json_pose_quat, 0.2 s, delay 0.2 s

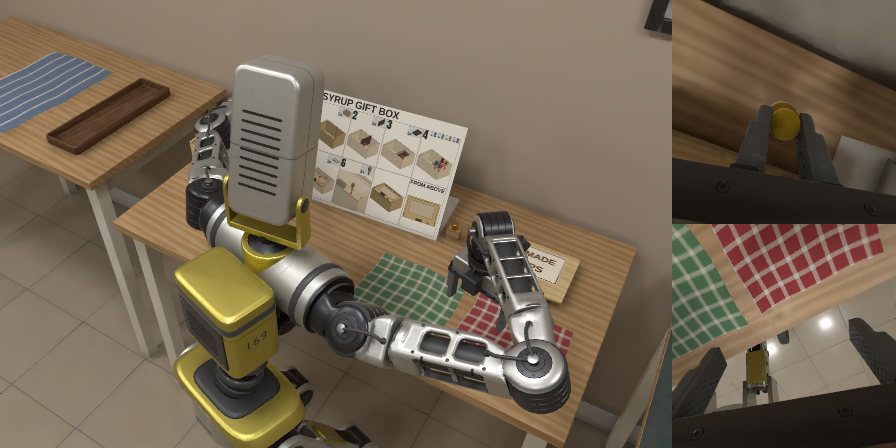R 320 -278 191, 0 0 -100, 0 -100 0, 110. L 576 571 113, 34 17 -93, 45 -89 0, 23. Base. Camera -434 -689 1150, 50 54 -67, 73 -68 0
{"right": {"position": [0.320, -0.278, 0.191], "rotation": [0.001, 1.000, -0.001, 0.001], "gripper": 0.110}, "left": {"position": [0.576, 0.571, 0.113], "rotation": [0.044, -0.955, -0.226, -0.186], "gripper": 0.023}, "base": [0.000, 0.000, 0.000]}

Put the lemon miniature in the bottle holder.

{"left": {"position": [0.566, 0.569, 0.197], "rotation": [0.035, -0.965, -0.178, -0.188], "gripper": 0.000}}
